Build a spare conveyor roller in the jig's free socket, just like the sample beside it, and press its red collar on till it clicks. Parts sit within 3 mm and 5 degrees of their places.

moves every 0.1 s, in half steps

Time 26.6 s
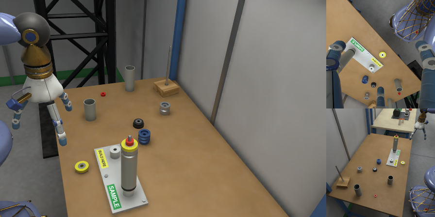C535 R438619392500600500436500577142t500418647i571541647m429541647e359557372

hold
R500496500
R500486500e500486500
R500470500e500470500
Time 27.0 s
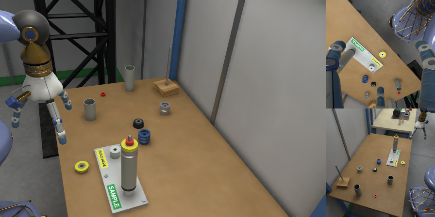C535 R438617392500600500436500577142t500418647i571541647m429541647e359556372

R500458500e500458500
R500448500e500456503
R500448500e500456503
R500454500e500458500
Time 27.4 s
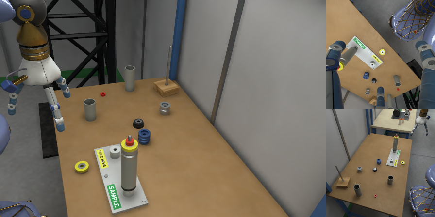C535 R438606392500600500436500577142t500418647i571541647m429541647e359547373

R500460500e501458498
R500456500e500456500
R500456500e500456500
R500456500e500456500
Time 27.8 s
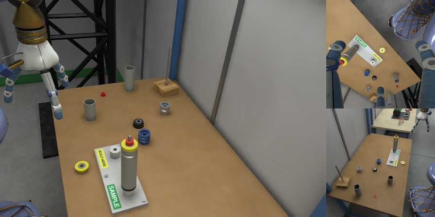C535 R438597392500600500436500577142t500418647i571541647m429541647e359538372

R500458500e500458500
R500460500e500458500
R500460500e500458500
R500462500e501458498
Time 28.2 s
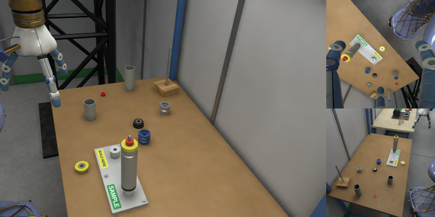C535 R438590392500600500436500577142t500418647i571541647m429541647e359529372

R500472500e500462497
hold
R500496500
hold
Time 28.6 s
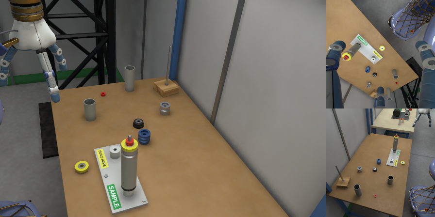C535 R438586392500600500436500577142t500418647i571541647m429541647e359524372

hold
hold
hold
B503504497
B510512492
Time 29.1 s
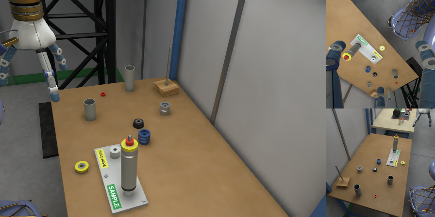C535 R437586392500600500436500577142t500418647i571541647m429541647e359524373

B518521485
B525529479
B531537474
B537543470
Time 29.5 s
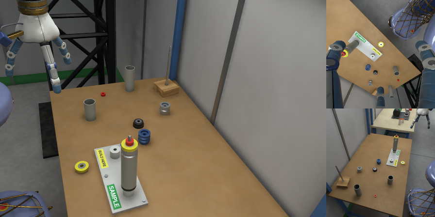C535 R437586401500600500440500580142t500418647i571541647m429541647e357524387

B541547467
B543549464
B544551463
B543550465
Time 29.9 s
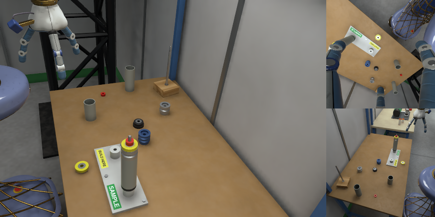C535 R436586420500600500450500587142t500418647i571541647m429541647e356524412

B541547467
B538543469
B532536474
B525530479
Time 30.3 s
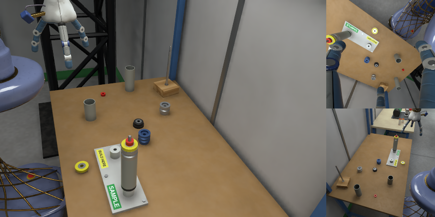C535 R438586434500600499458500591142t500418647i571541647m429541647e357524433

R500500497 B518522485
B511513491
hold
hold
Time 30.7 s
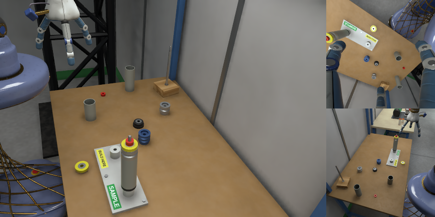C535 R439586438500600500460500592142t500418647i571541647m429541647e358524441

hold
hold
hold
hold
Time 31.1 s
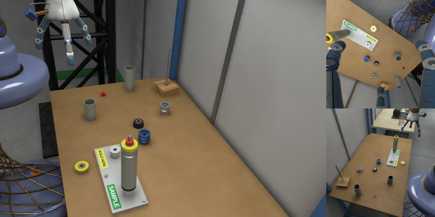C535 R439586438500600500460500591142t500418647i571541647m429541647e358524441

hold
hold
R509504515501504498500t500505500i496498500m504498500
R519508533503510500500t500510500i491495500m509495500
R536514557506518499500t500511500i490494500m510494500
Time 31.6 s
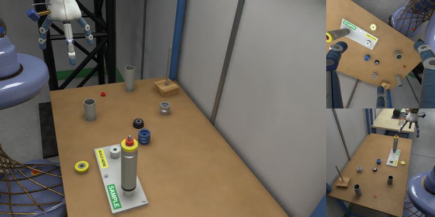C535 R441587441500600500463500593137t500424647i566538647m434538647e359524442

R548518577507526498500t500510500i491495500m509495500
R554520587508528496500t500507500i491495500m509495500
R554522592508530496500t500505500i491495500m509495500
R557524592508530496500t500505500i491495500m509495500
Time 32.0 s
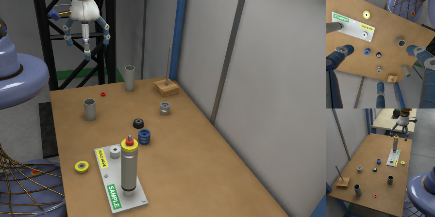C535 R450591456502600505479496598114t500434647i556532647m444532647e370522446

R559524593508532496500t500506500i491495500m509495500
R559522593509530495500t500507500i491495500m509495500
R557522592509530495500t500508500i490494500m509494500
R556522593509530495500t500508500i490494500m510494500
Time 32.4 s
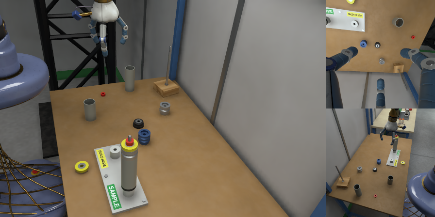C535 R463596475506599509501491600092t500441647i545526647m455526647e383523451

R557522595509532495500t500508500i490494500m510494500
R559522593509532495500t500508500i490494500m511494500
R557522592509530495500t500508500i489494500m511494500
R557522595509530495500t500511500i489494500m511494500
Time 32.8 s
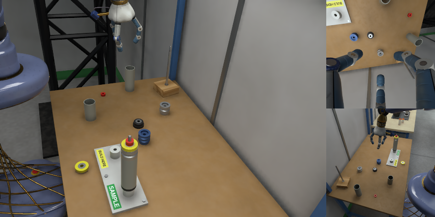C535 R475601495511599513523485596067t500452647i533519647m467519647e396526457

R559524596508532496500t500512499i489493499m511493499
R560524594508532496500t500513499i495497499m505497499e560522550
R559524593509530495500t500513500i495497500m505497500e554524554
R557522595509530495500t500512500e552528557
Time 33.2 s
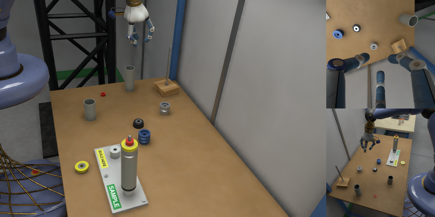C535 R489606517516597516546478586039t500469646i522513646m478513647e409532468

R557522595509530495500t500502500i496498499m504498499e556538552
R557522595509532495500t500510496i484491493m516491493e561550546
R559524593509532495500t500502500i499499500m501499500e561558549
R559524593509530495500t500509497i492495496m508495496e557564556
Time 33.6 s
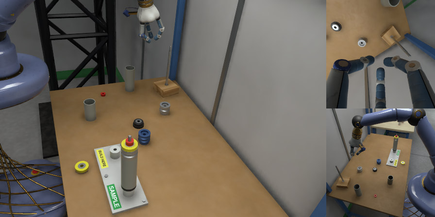C535 R502611537522596518563472572018t500478645i512507644m488507644e422542479

R557524595508530493500t500499502i507504503m493504503e551568567
R559524593508532493500e546572578
R556524591509530495500i507504503e538574587
R543522568507524495500e523558570
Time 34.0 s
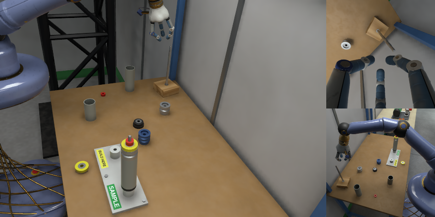C535 R514616557528594518576467555027t500478646i518510646m482510646e432558495

R527518543504516495500
R519512528504512495500
R517512529503510497500
R518514532503510497500e512558533
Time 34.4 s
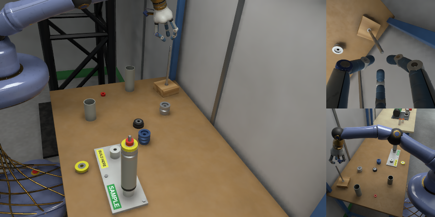C535 R518619565532593517581464547029t500477647i519511647m481511646e434565505

R515522523504510498500e517562517
R513530506504510498500e514542501
R507522501501506498500
R502510501
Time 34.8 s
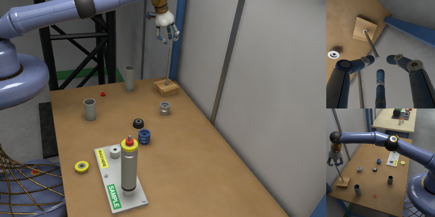C535 R521624568533593517583463541029t500477647i520511647m481511646e436575508

hold
hold
R505512497
R511528496e507532501
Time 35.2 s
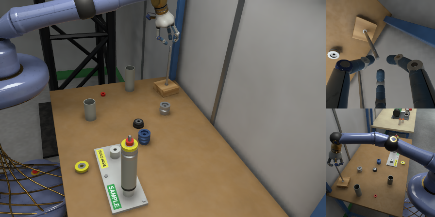C535 R521625568533593517583463541029t500477647i520511647m481511646e436575508

R510544498e509542492
R504554498e510532488
R500554500
R500554500
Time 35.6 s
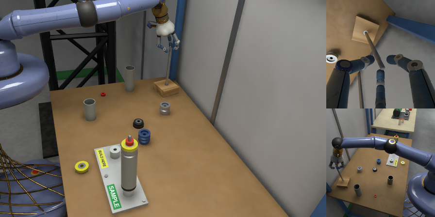C535 R523634567533593517583463541029t500477647i520511647m481511646e438582506

R500544500
R500532500e501506496
R498516499
hold
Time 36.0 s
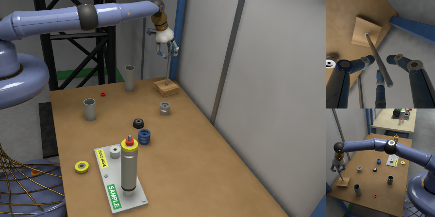C535 R522643567533593517583463541029t500477647i520511647m481511646e439584505

hold
hold
Rt500503500i498499500m502499500
R500500500t500509500i493496500m507496500
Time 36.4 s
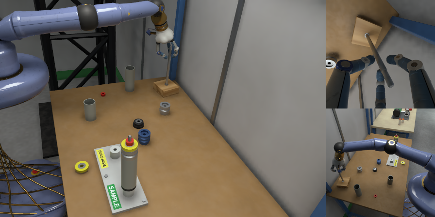C535 R522643567533593517583463541026t500479647i519511647m482510647e439584505

Rt500503499i498499499m502499499
Rt500505498i493496497m507496497
Rt500504500i497498500m503498500
Rt500503501i498499501m502499501
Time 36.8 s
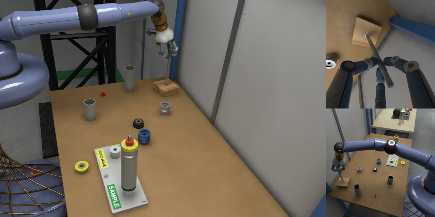C535 R522643567533593517583463541013t500486646i513507646m487507646e439584505

Rt500503501i498499501m502499501
Rt500501500i499500500m501500500
Rt500506498i493496497m507496497
Rt500508496i489494494m510494494
Rt500506497i491495496m508496496
Rt500507496i491495495m509495495
R500494500i491494495
R500472500
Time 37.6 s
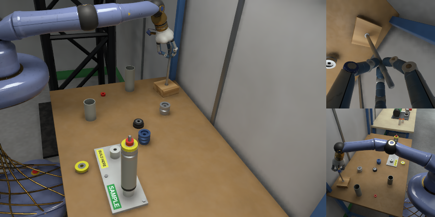C535 R522643567533593517583463541008t500489646i511506646m490506645e439584505

R500448500500502500500i490494494
R498438493500504500500m510495495
R493440487500504500500t500508496i489494493m511495494
R490462474499506502500t500509496i488493493m512494493
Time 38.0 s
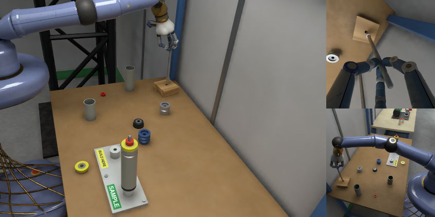C535 R522632566534593516584463539008t500489646i511506646m490505645e438579505

R484484462499508502500t500510495i487493492m513494492
R482496449499510504500
R476498437499510504500
R470498425500510503500t500509495
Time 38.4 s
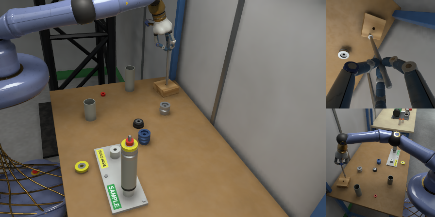C535 R518630556533593513587464534007t500489646i511506645m490505645e439574492

R466498414500508503500
R464498404499508504500
R462498400499510504500
R460498399499510504500
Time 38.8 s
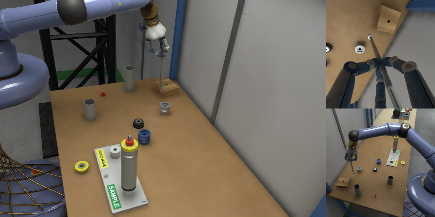C535 R512630539533594511589465529007t500489645i511506645m490506645e435568471

R460498396499508504500
R460496399499508504500
R460498399499510504500
R462498400499510504500i486494493e456490424
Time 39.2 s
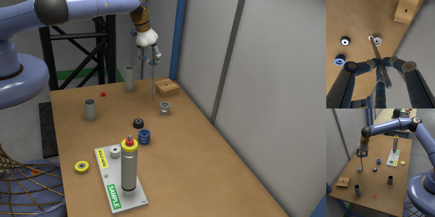C535 R503630518532594508592467523007t500489645i511505645m490506645e426562452

R463498399499508504500
R463498399499508504500
R462498398499510504500
R463498399499510504500
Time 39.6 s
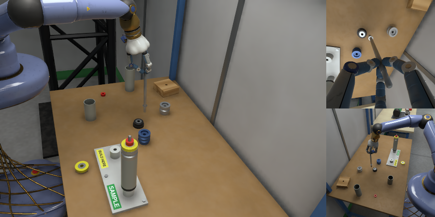C535 R495630497530595506594469517007t500489645i511506646m490506645e415560437

R462498400499510504500
R462498400499510504500
R460496399499508504500e436502449
R462498400499508504500i486495492
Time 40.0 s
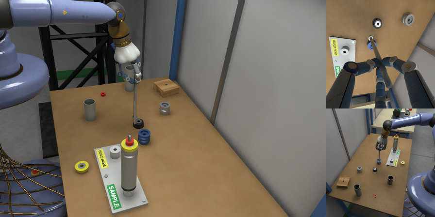C535 R485630473528596503595471510007t500489645i511506646m490506645e401559425

R462500400499510504500
R465498406499508502500
R468498413499506502500
R470498425
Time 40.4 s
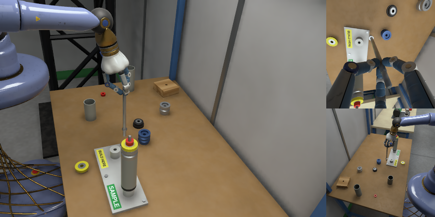C535 R478630453527596502596473504007t500490645i511506646m490505645e388559417

R476500437
R482504449e469516481
R484506459e477516484
R490504474e483506492
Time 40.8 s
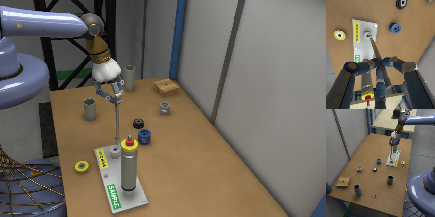C535 R473631441527596502596473504007t500490645i511506646m490505645e381562413

R494500485
R498498493
hold
hold
